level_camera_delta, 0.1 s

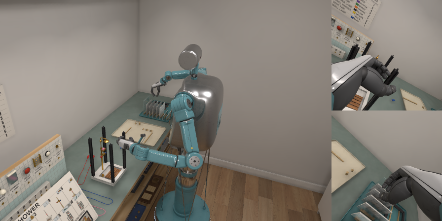R -42 880 2009, 0 100 0, -94 0 33, 14, tips 15 33 124, 21 62 125, 4 61 125. L -193 845 1245, -4 26 97, 100 0 4, 31, tips 15 -23 125, 21 -70 125, 4 -70 125. Base. Camera 1125, 3 46 89, 100 -6 0

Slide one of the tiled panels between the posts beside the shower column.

R500500500500500500501t500500500i500500500m500500500 L500500500500500500499t500500500i500500500m500500500 B501497500
